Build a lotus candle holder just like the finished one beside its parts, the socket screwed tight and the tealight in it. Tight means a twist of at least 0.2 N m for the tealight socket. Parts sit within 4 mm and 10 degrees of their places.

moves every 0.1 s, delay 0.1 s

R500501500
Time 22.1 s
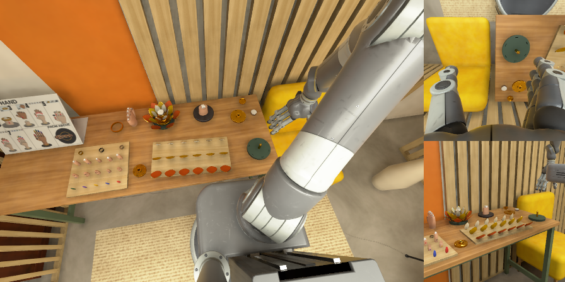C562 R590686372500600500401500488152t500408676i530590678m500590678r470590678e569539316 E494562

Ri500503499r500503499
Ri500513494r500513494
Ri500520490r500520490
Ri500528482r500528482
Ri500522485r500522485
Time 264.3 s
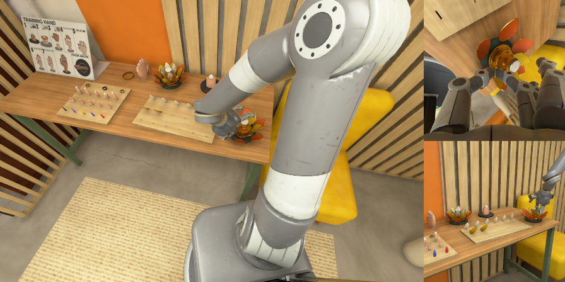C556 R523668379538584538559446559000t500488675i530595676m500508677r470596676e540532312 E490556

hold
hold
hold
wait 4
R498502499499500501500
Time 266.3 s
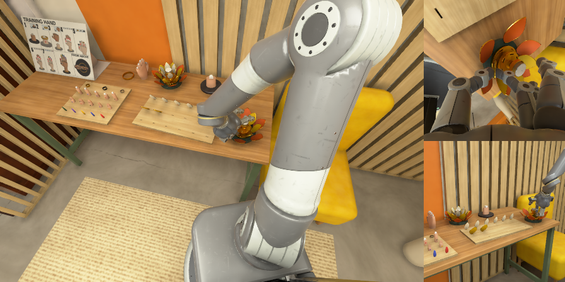C556 R523672379536585538560448561000t500488675i530595676m500508677r470595676e541534315 E490556

hold
Rt500505498m500493497
R500500500t500501500m500499500
Rt500498500m500501500
Rt500497500m500502500
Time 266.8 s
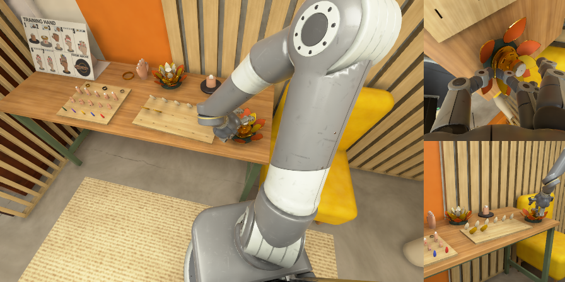C556 R523671379536585538560448560000t500488676i530595676m500510678r470595676e541533314 E490556

Rt500496499m500503499
Rt500493500i500509496m500508500r500508496
Ri500517491r500517491
Ri500521487r500519489
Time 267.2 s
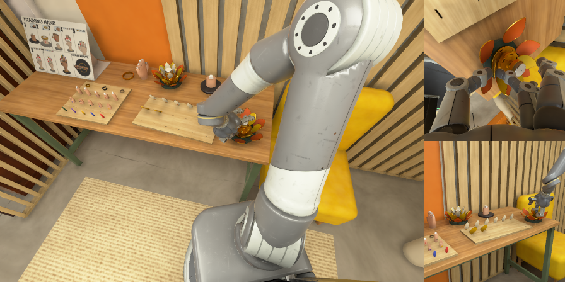C556 R523671379536585538560448561008t500483675i530599675m500514678r470599675e541533314 E490556

Ri500518487r500515490
R500500499i500512491r500510492
R497493496i500509493r500510492
R492485493i500505495r500508493
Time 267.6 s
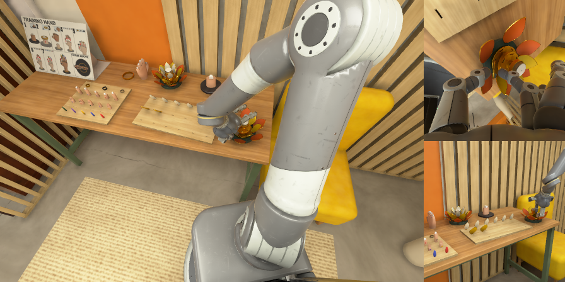C556 R523671379536585538560448560015t500480676i530620661m500518678r470617663e540532312 E490556

R487480492
R481480494500499501500i500501499r500502498e494490478
R467486503501497502500r500503497e495497494
R453493511502496503500i500503497r500503497
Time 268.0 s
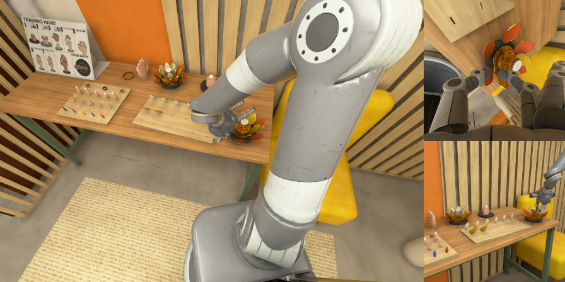C556 R515662376535585539560448561015t500480676i530620661m500518678r470621661e538529306 E490556

R444498516502495503500i500504496r500505496
R442499517502494502500i500504496r500503497
R441500518502493502500
R441500519502492501500r500504496e483516526
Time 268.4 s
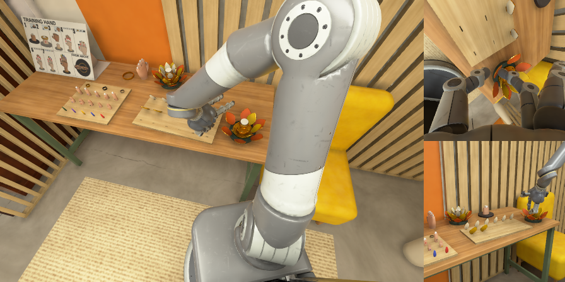C556 R490660383528585544557448564015t500480676i530621660m500518678r470621660e531535318 E490556

R441500518502491500500r500503497e480518526
R442501518502491500500r500503497
R442501519501491500500
R442501520501490499500r500503497
